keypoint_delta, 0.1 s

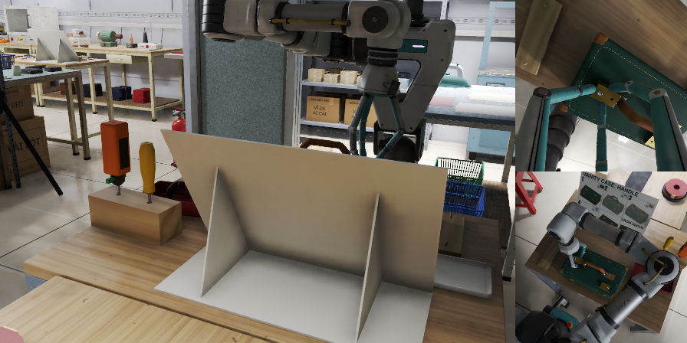R 243 303 980, -5 100 1, -91 -5 41, 27, tips 0 -17 199, 18 11 199, -18 12 199. Camera 1222, 0 32 95, 100 -1 0

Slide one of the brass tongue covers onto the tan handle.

R500502501485499505513501493t500505498i480493493m517497495
